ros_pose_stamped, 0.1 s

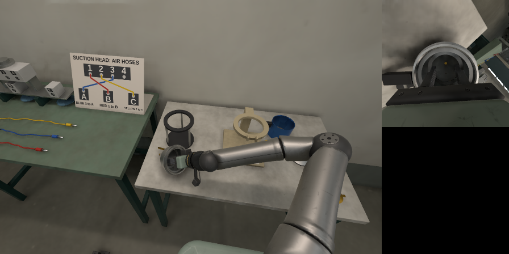R 453 314 797, 31 73 -61, -63 64 44, 46. Base. Camera 11 163 1506, 68 11 -73, 16 -99 0
pose: {position: {x: 0.4526, y: 0.3141, z: 0.7974}, orientation: {x: -0.253, y: 0.861, z: 0.339, w: 0.282}}
gripper: {position: 0.0459}
base: {forward: 0.0000, left: 0.0000, turn_left: 0.000}

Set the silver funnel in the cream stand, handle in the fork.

pose: {position: {x: 0.4549, y: 0.3177, z: 0.7945}, orientation: {x: -0.251, y: 0.860, z: 0.342, w: 0.283}}
gripper: {position: 0.0782}
base: {forward: -0.0001, left: 0.0000, turn_left: 0.000}
